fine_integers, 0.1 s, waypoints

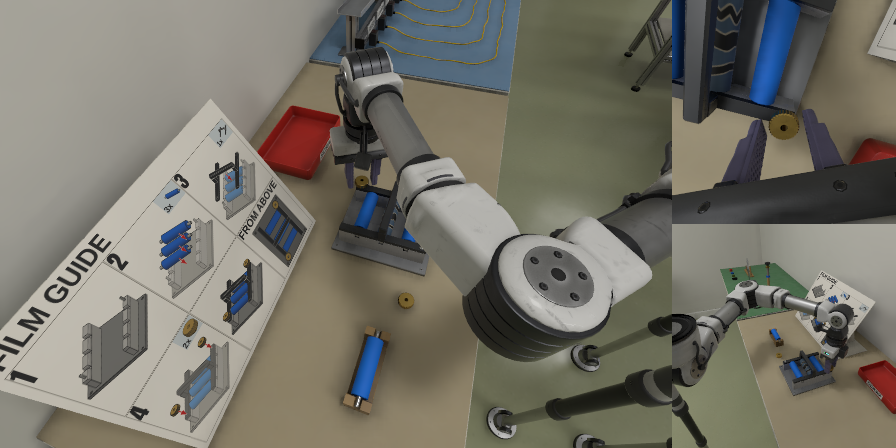R 710 -8 71, 0 0 -100, 88 48 0, 37. Base. Camera 590 429 576, 22 -52 -82, -94 -33 -4
71019,-800,7090,-15971,-27040,-47,3682,0,0,0

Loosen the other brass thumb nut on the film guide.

71054,-706,6990,-21749,-22665,-50,3682,19,-50,-4
